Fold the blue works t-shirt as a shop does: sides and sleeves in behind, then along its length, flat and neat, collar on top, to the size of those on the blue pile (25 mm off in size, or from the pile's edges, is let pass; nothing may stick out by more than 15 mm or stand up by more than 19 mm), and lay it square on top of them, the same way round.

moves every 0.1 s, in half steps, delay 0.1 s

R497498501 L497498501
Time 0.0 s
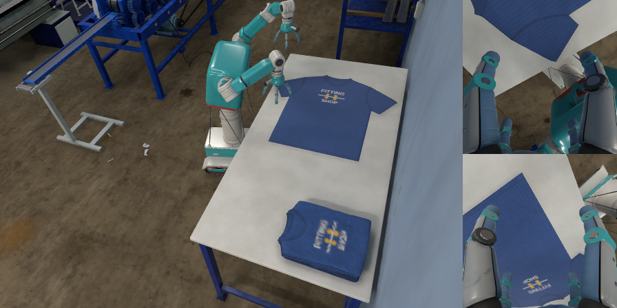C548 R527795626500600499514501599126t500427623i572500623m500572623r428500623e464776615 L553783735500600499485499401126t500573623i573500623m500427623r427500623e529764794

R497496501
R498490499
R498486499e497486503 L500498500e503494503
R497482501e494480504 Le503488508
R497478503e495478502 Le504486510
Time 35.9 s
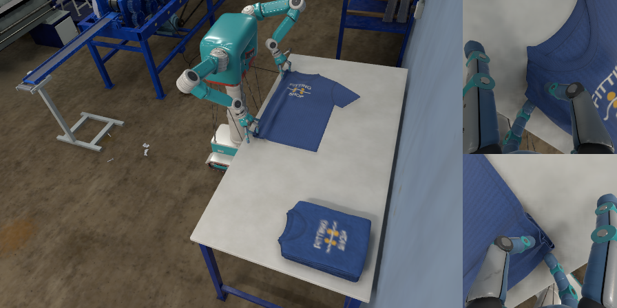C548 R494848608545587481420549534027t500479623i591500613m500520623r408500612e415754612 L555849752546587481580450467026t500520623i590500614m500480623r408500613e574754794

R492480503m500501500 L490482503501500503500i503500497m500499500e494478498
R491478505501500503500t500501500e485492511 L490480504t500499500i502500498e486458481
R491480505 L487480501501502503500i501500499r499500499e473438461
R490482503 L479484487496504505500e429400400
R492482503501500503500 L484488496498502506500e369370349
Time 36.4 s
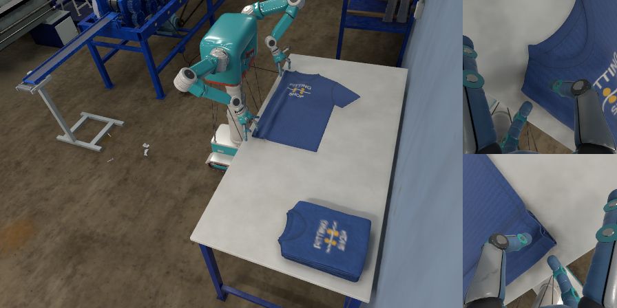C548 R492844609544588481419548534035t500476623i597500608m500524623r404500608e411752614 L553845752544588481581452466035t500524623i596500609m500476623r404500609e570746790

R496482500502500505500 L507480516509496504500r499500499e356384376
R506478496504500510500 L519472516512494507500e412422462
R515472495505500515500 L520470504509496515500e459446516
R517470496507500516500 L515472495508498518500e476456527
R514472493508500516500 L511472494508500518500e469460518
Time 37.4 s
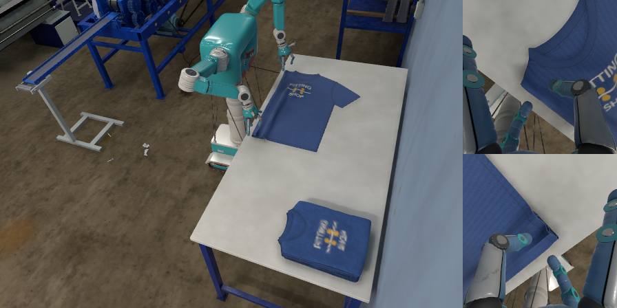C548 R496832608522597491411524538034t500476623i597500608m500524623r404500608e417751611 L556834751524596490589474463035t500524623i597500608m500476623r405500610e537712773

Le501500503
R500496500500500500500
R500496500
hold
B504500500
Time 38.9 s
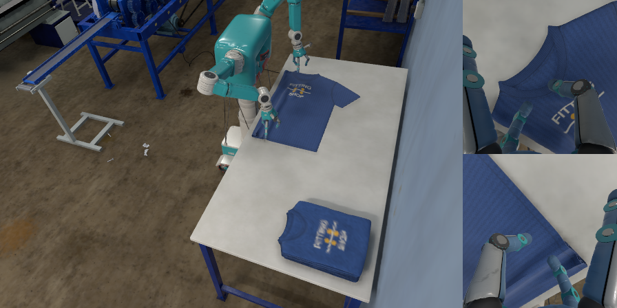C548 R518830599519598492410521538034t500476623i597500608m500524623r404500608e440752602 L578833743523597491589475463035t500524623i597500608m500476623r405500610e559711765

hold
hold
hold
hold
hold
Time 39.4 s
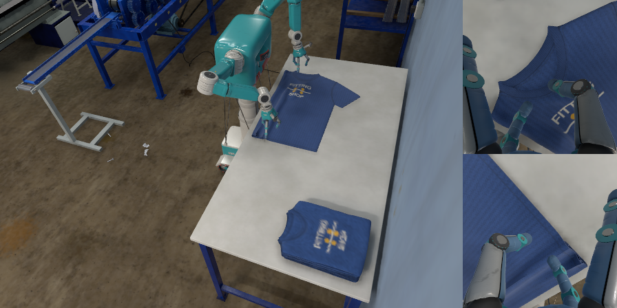C548 R519831599519598492410521538034t500476623i597500608m500524623r404500608e441752602 L578833743523597491589475463035t500524623i597500608m500476623r405500610e559711765

R518502492501500503500t500494500m500505500 L521500491501500503500t500506500m500494500e520510510
R537506483502500505500t500492500m500508500 L542504481503500508500t500508500m500492500e541518521
R549510481503500508500m500507500 L552506474503500510500e559528535
R547510480503500508500 L549506475503502508500e573538554
R542508481503500508500 L546504478505502509500e578548562
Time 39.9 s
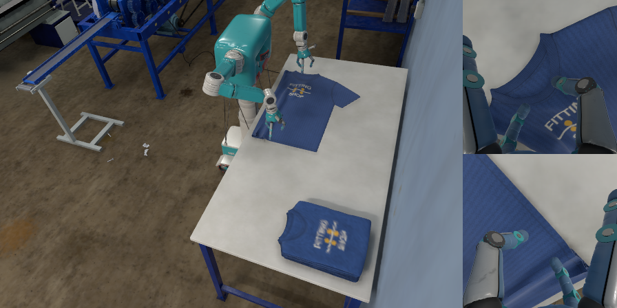C548 R526832596516599494409517538047t500469623i597500608m500530623r404500608e450752598 L586835739519598492591479463048t500531623i597500608m500470623r405500610e567715769

R542506481501500507500 L546502478504502510500e570554557
R545506480501500507500 L550502477503500510500e553552539
R544508481501500507500 L550504477503500508500e539548520
R544508481502500505500 L548504477503500508500
R542508481504500506500 L547504476503500508500
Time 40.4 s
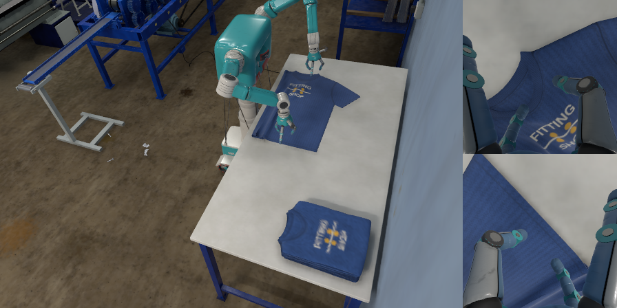C548 R538835590508600496408509539050t500468623i597500608m500532623r404500608e466754595 L600837733510599496592489462051t500532623i596500608m500468623r405500610e584729782

R542508481503500508500 L548504477503502508500
R545508480501500507500 L548504477503502508500
R545508480501500507500 L548504477503500508500
R540506482502500505500 L544504477501500507500
R524502488501500503500 L527500487500500504500
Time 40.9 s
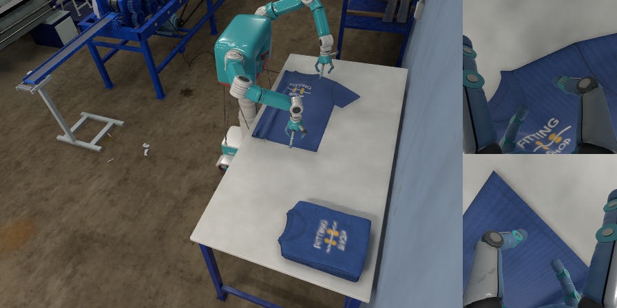C548 R550839585501600499408502539050t500468623i597500608m500532623r404500608e483758595 L613839727502600500592498461051t500532623i596500608m500468623r405500610e591742781

hold
hold
hold
R500512500 L498514499
R501526498 L498528499
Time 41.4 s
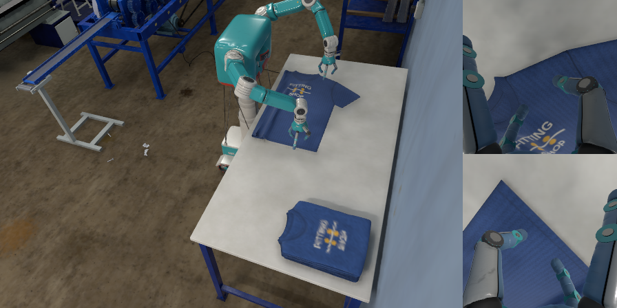C548 R554839584500600500408500539050t500468623i597500608m500532623r404500608e487759596 L617839725500600500592500461051t500532623i596500608m500468623r405500610e592745780

R501532498 L498532499
R501530498 L498532499
R501530498 L498534499
R501528498 L497530501
R500516500 L497518501
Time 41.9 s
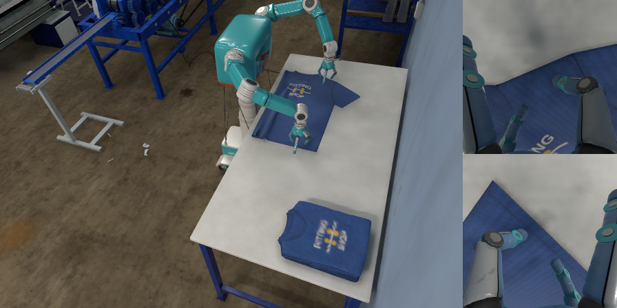C548 R554848583500600500408500539050t500468623i597500608m500532623r404500608e489763595 L616849725500600500592500461051t500532623i596500608m500468623r405500610e593751778

L497504501499500497500
hold
hold
R500498500
R500500500 L500500500
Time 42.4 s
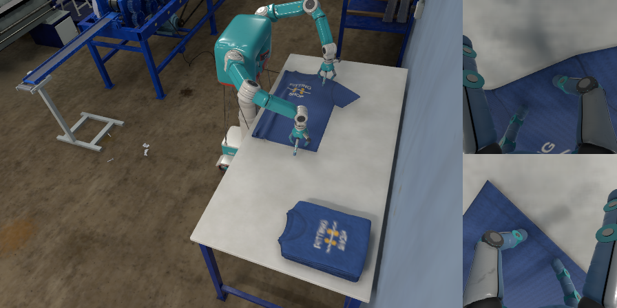C548 R554851583500600500408500539050t500468623i597500608m500532623r404500608e490765596 L616851725501600500592499461051t500532623i596500608m500468623r405500610e593752777

R497502501 L500502500
R497504501 L498504499
R497504501 L497504501
R498504499 L497504501
R500504500 L497502501
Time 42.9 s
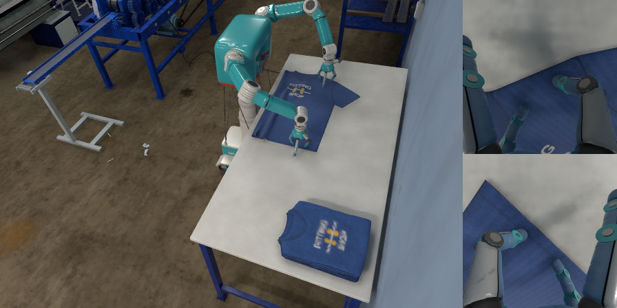C548 R554852583500600500408500539050t500468623i597500608m500532623r404500608e491765596 L616853725501600500592499461051t500532623i596500608m500468623r405500610e594753777

R499504502 L500504500
R497506501 L500504500
Rm500500501 L497506501m500500501
R500504500 Lt500498500i499500501m500503500r499500499
L500504500t500494499i497500503m500508499r501500500
L500504500t500490497i495500504m500513496r504500503
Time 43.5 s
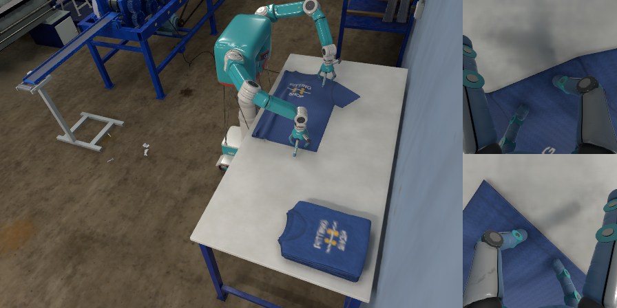C548 R554852583500600500408500539050t500468623i597500608m500532623r404500608e491766596 L616853725501600500592499461050t500532623i596500608m500469622r405500610e594754776

Lt500492498i495500504m500510498r505500504
Lt500496500i495500504m500505500r504500503
Rt500499501 Lt500500501i495500504m500500501
Li495500504m500498502r499500499
Lt500501501i498500502r496500497
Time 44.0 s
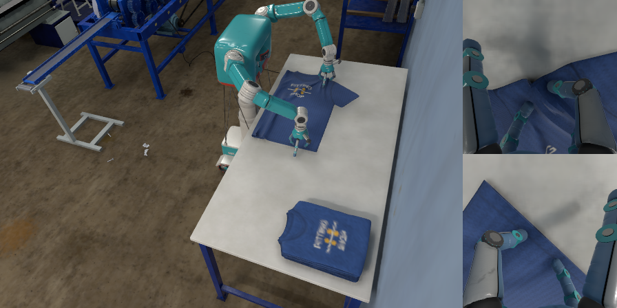C548 R555852583500600500408500539050t500469623i597500608m500532623r404500608e491766596 L616854725501600499592499461030t500523621i590500614m500479620r414500617e594754776

Rm500500501 Li502500499m500497502r494500496
R497504501 Li504500497r494500495
Rt500504500m500496501 Lt500500501i505500496m500499501r494500496
Rt500506500m500495501 Lt500497499i502500498m500504499r498500499
Rm500495500 Lt500496499i498500501m500505499r505500503
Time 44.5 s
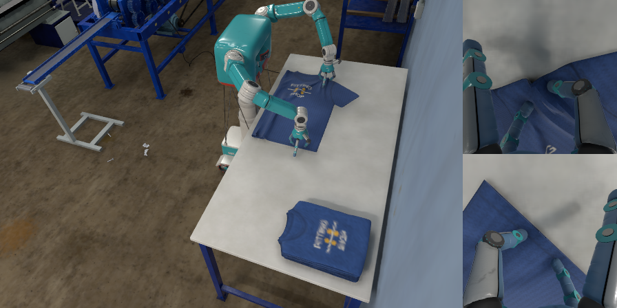C548 R554852583500600500408500539049t500469623i597500608m500531623r404500608e491766596 L616854725501600499592499461030t500522622i591500613m500479621r410500613e594754776

Rt500506500m500495500 Lt500496499i496500503m500505498r505500504
Rt500505500m500495500 L499502502t500497500i497500502m500504499r505500503
R498502499t500505500m500495500 Lt500498500r501500501
Rt500505500m500496500 L497502501t500498500m500503500
R498504499t500505500m500496500 L497504501t500498500i501500499m500503500r503500502
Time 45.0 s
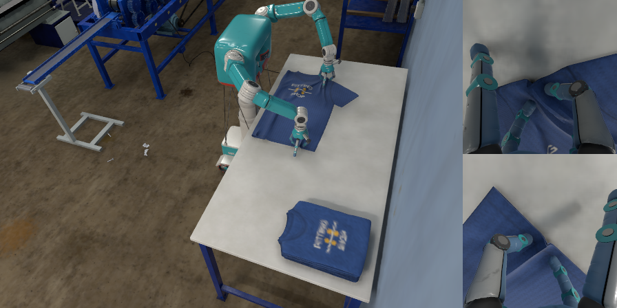C548 R555852583500600500408500539033t500478623i597500608m500524623r404500608e491766596 L616854725501600499592499461020t500517620i584500618m500484620r415500617e594754776

Rt500505500m500496500 Lr502500501
Rt500505500m500496500 Lm500502500r501500500
Rt500504500m500496500 Lt500499501i503500498m500502500r501500501
R497504501t500504500 Lm500502500r503500502
Rt500504501m500497501 Lt500499501m500502500
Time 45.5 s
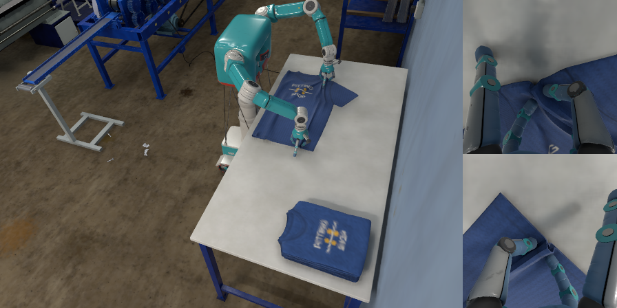C548 R555852583501600500408501539019t500486623i597500608m500519622r404500608e491766596 L616854724501600499592499461014t500515620i581500620m500487619r416500618e594754776

Rt500504501m500497501 Lt500499500r501500500
Rt500504501m500496501 Lt500499500m500503499
Rt500505500m500496500 Lt500499500r501500500
Rt500505500m500495500 Lr504500502
Rt500506500m500495500 L499504502t500499501r505500502
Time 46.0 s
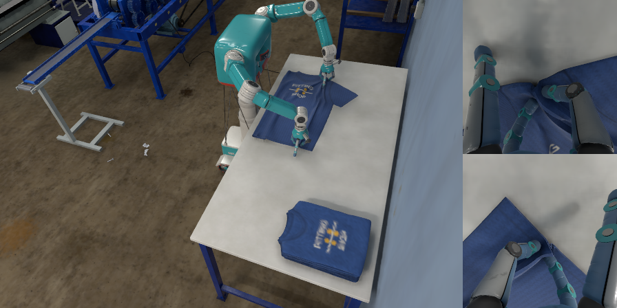C548 R555852583501600500408501539009t500492624i597500608m500515623r404500608e491766596 L616854724501600499592499461010t500513620i582500620m500489619r418500619e594754776

Rt500505500m500495500 Lr505500502
Rt500502499m500497499 Lr504500502
Rt500507496i497500502m500490496r501500501 Lm500502500r504500502
Rt500509494i495500504m500486493r505500504 Lt500500501
R496504498499500502500t500509495i495500504m500487494r507500505 L497504503
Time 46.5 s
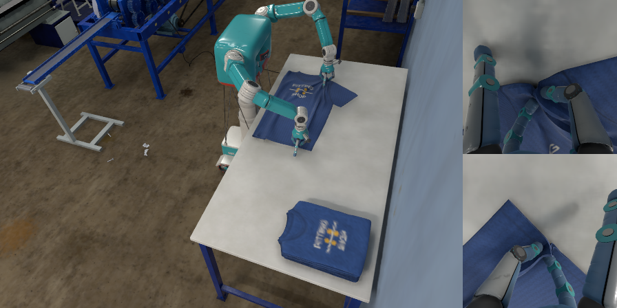C548 R555852583501600500408501539003t500496624i596500609m500513624r404500609e491766596 L617854724501600499592498461008t500511620i582500619m500489619r422500620e594755776

Ri495500504 Lt500499500m500503499
R498504499i495500504r505500504
Ri495500504r506500504
Rt500510495i494500504m500486493 Lt500498499i503500498m500505498r501500501
Rt500515491i494500504m500479488r506500504 Lt500493497m500511494
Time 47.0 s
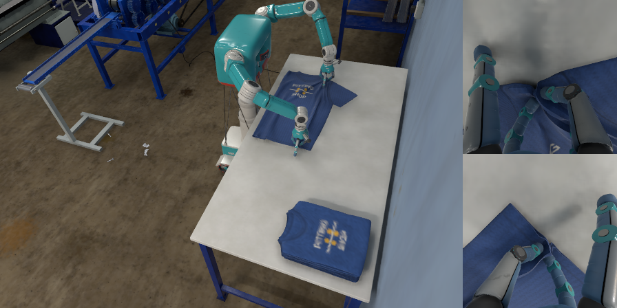C548 R555852583500600500408500539001t500497623i589500615m500512623r411500615e491766596 L616854724501600499592498461006t500510620i582500619m500491619r422500621e594755776

Rt500517489i494500503m500476485r506500503 Lt500491495m500513492
Ri494500503r506500503 Lm500513493
Ri494500503r506500503 Lt500492496
R494498500i495500503r505500503 L496498505504500502500
R491494501i496500502 L493492506m500513492
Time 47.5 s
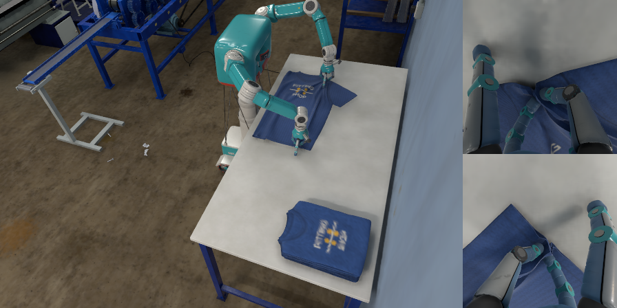C548 R555852583500600500408500539001t500498623i580500620m500512623r419500619e491766596 L616854724501600499592499461002t500508619i583500619m500493619r422500621e594755776

R491488501r504500502 L491488505t500491495i502500499
R493484501r504500502 L491484505t500490495m500513492r501500500
R493484501 L493482506
R493484501 L494482504502500501500r501500500
R493484501 L494484504t500490494m500514491r502500501
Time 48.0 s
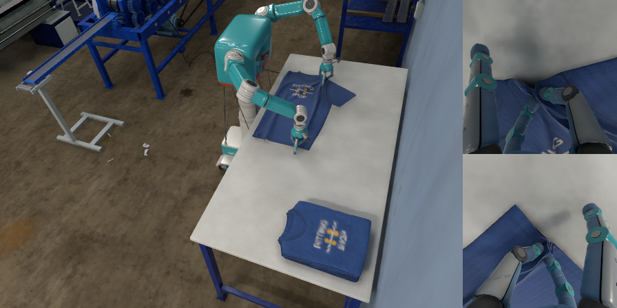C548 R553850583500600500408500539001t500498623i576500622m500512623r424500621e489764595 L615851726500600500592500461002t500508620i584500618m500493619r423500621e593752777

R492484503 L491482505m500515491
R488482504 L489480506
R484480507 L486478507
R484478508 L484478508t500489494
R484478507 L484480508m500515490
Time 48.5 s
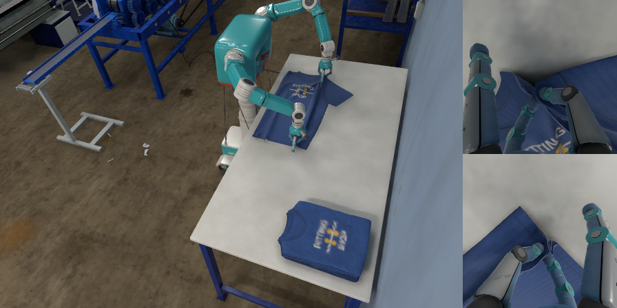C548 R551846584500600500408500539001t500498623i576500622m500512623r425500622e485761595 L613847727500600501592500461001t500508621i585500618m500493620r425500622e592748779

R483478506 L484478508
R483478506 L484478508m500516490
R484478507 L483476506t500489493
R483478506 L482478508
R482476508502500501500 L484478508
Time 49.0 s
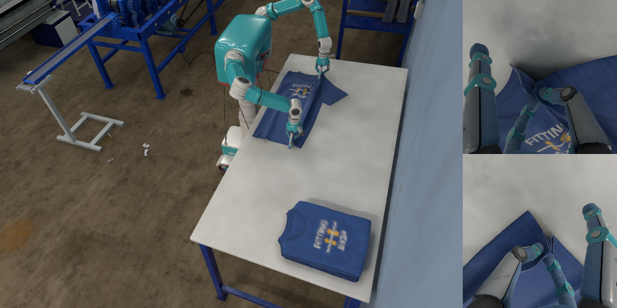C548 R546841586500600499408500539001t500498623i576500622m500512623r425500622e480758595 L608842729500600501592500461001t500508621i585500618m500493620r425500622e591742781

R484478507 L486480507
R490486504 L491486505
L495492502
hold
hold
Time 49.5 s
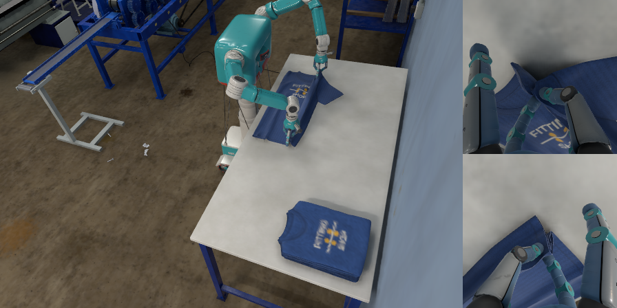C548 R543837587500600500408500539001t500498623i576500622m500512623r425500622e476757595 L605838730500600501592501461001t500508621i585500618m500493620r425500622e590738783

hold
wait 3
R490488504 L490488504
R481478510 L482478508
R477474510 L477474510
R477476510 L477476510
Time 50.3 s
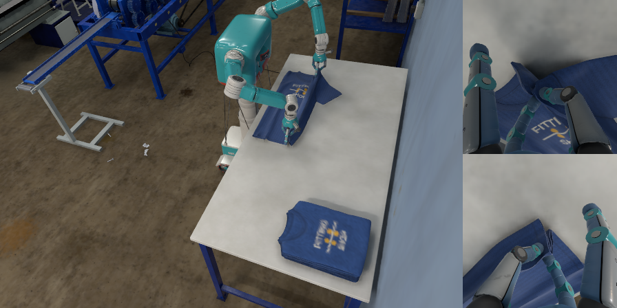C548 R541835588500600500408500539001t500498623i576500622m500512623r425500622e474756595 L603836731500600501592500461001t500508621i585500618m500493620r425500622e589736784

R478476511 L478478511
R478476511 L478476511
R477476510 L478474511499498502500
R477476510 L477474510
R477476510 L477476510500500500500
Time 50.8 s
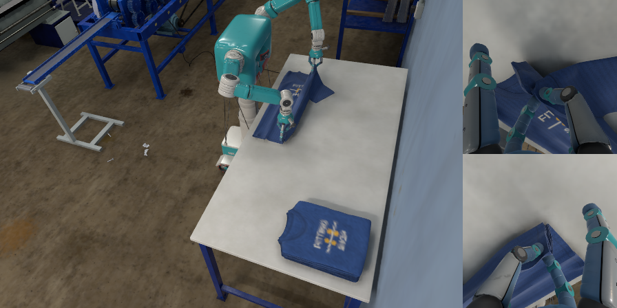C548 R535829590500600500408500539001t500498623i576500622m500512623r425500622e467753595 L597830733499600500592501462001t500508621i585500618m500493620r425500622e587731787

R477476510 L478476511
R478476511 L478476511
R478474511 L477476510
R479476509 L477476508
R477476510 L479474509
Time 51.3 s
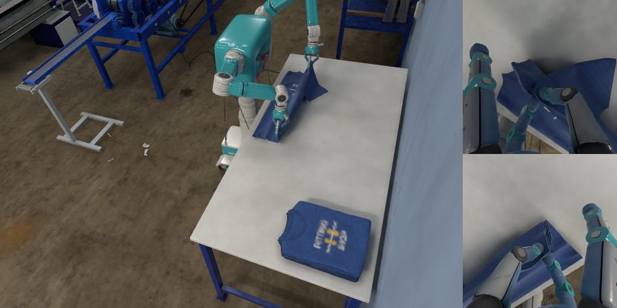C548 R529823593500600500408500539001t500498623i576500622m500512623r425500622e460752596 L591825736499600501592501462001t500508621i585500618m500493620r425500622e583725790

R477476510 L478476511
R478476511 L477476510
R477476510 L477476510
R477476510 L478476511
R479476509 L478476511
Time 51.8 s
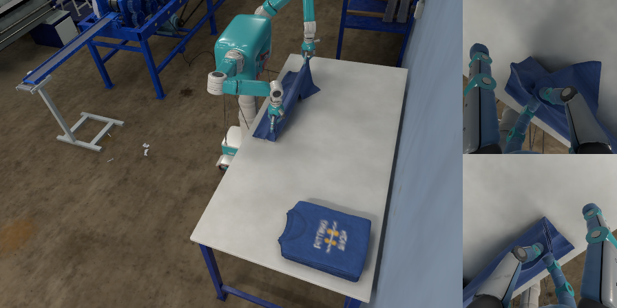C548 R523818596500600500408500539001t500498623i576500622m500512623r425500622e452751598 L585819738499600500592501462001t500508621i585500618m500493620r425500622e580720794

R479476509 L479474509e483480510
R479476509 L479476509
R477476508 L479476509
R478476511 L478476511
R478476511 L478476511
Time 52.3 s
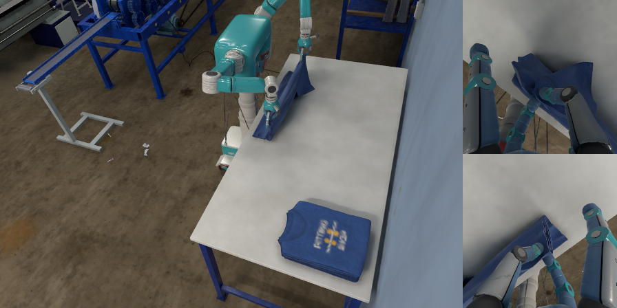C548 R517812598500600500408500539001t500498623i576500622m500512623r425500622e446750600 L580813740499600500592501461001t500508621i585500618m500493620r425500622e576716797

R479476509 L479476509
R479476509 L479476509
R479476509 L478476511
R479476509 L479474509
R479476509 L477476508
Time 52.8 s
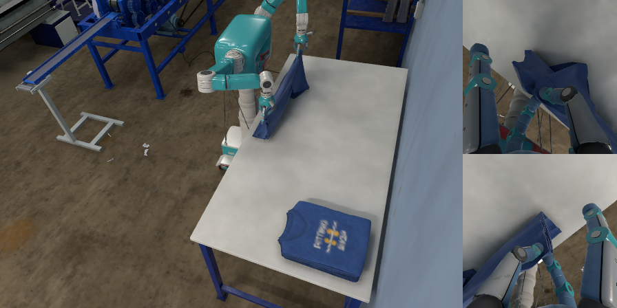C548 R512806601500600500408500539001t500498623i576500622m500512623r425500622e440750603 L574807743499600500592501462001t500508621i585500618m500493620r425500622e572712801

R477476508 L479476509
R479476509 L478476511
R478476511 L478476511
R479476509 L479476509
R479476509e478512506 L479476509
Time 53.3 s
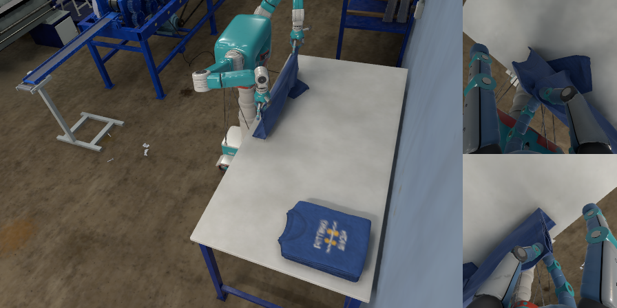C548 R506801603500600500408500539001t500498623i576500622m500512623r425500622e434750605 L568801745499600500592501462001t500508621i585500618m500493620r425500622e569709806

R479478509 L479476509
R480478507 L481478510
R487486505 L489484506
L495492502
hold
